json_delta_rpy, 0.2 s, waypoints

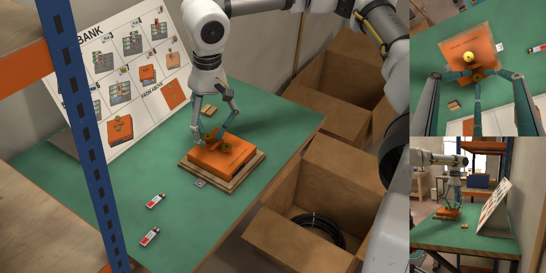R 494 -214 914, 0 0 -100, 83 55 0, 35, tips 0 -23 199, 21 12 199, -22 12 200. Camera 94 429 1582, 40 -63 -66, -85 -53 -1

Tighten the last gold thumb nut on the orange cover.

{"arm": {"position": {"x": 0.6, "y": -0.5, "z": -2.0}, "rotation": {"roll": -0.1, "pitch": -0.2, "yaw": -0.2}, "grip": 0.19, "thumb": {"thumb_x": 0.0, "thumb_y": 1.0, "thumb_z": 1.0}, "index": {"index_x": -2.0, "index_y": -1.0, "index_z": 1.0}, "middle": {"middle_x": 3.0, "middle_y": -2.0, "middle_z": 0.0}}}
